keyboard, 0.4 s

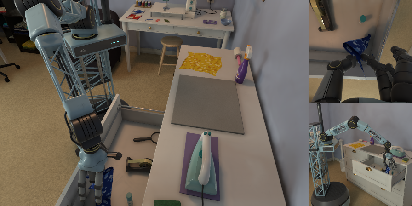R -214 760 396, -1 100 -7, -13 -7 -99, 0, tips 0 -13 177, 30 94 176, 0 10 180, -30 95 176. Camera 978, 1 68 74, 100 -1 0

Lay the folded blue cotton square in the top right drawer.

> d5 f44 w44 k4 j1
